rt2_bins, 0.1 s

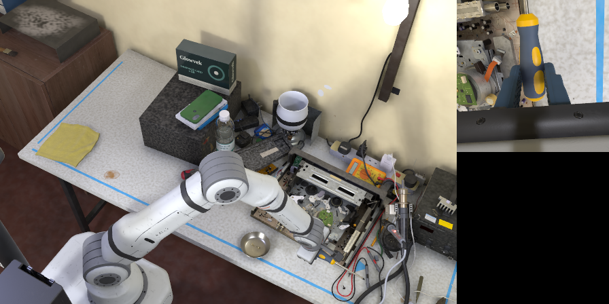R 471 -428 71, 33 -9 -94, -94 11 -33, 26. Camera -328 -577 1476, 56 32 -77, 48 -88 -1

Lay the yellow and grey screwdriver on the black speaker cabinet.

0 128 129 131 128 128 128 254
